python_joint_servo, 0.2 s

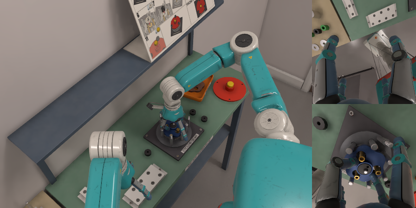R joints 67 89 -76 118 -88 73 -7, 382 -396 71, -1 1 -100, -64 -77 0, 36, tips 0 -24 121, 80 0 120, 0 26 122, -83 0 119. L joints 116 32 -74 81 -63 98 -15, 419 17 322, 0 0 -100, 0 -100 0, 126, tips 0 73 123, 73 0 123, 0 -73 123, -73 0 123. Torso joints 456. Camera 197 328 1100, 21 -61 -77, -96 -27 -5
right.servo_j([1.165, 1.550, -1.324, 2.051, -1.535, 1.281, -0.121])
right.gripper.move(0.036)
right.move_thumb(0.000, -0.024, 0.121)
right.move_index(0.080, 0.000, 0.120)
right.move_middle(0.000, 0.026, 0.122)
right.move_ring(-0.083, 0.000, 0.119)
left.servo_j([2.017, 0.566, -1.298, 1.412, -1.107, 1.702, -0.256])
left.gripper.move(0.126)
left.move_thumb(0.000, 0.073, 0.123)
left.move_index(0.073, 0.000, 0.123)
left.move_middle(0.000, -0.073, 0.123)
left.move_ring(-0.073, 0.000, 0.123)
torso.move(0.456)

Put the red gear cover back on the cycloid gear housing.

right.servo_j([1.177, 1.558, -1.314, 2.056, -1.520, 1.297, -0.122])
right.gripper.move(0.037)
right.move_thumb(0.000, -0.023, 0.122)
right.move_middle(0.000, 0.027, 0.122)
left.servo_j([2.017, 0.567, -1.298, 1.413, -1.107, 1.702, -0.256])
